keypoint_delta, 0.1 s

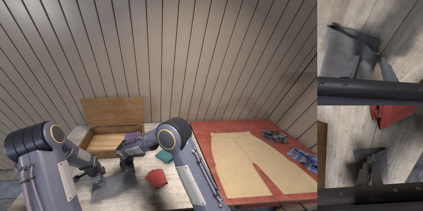R -168 696 313, 0 100 0, 40 0 -92, 7. L -362 774 290, 0 100 0, -47 0 88, 44. Base. Camera 796, 0 56 83, 100 0 0

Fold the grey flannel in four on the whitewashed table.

R500500500498500504502500496 L498500503505500491496500508 B500500500
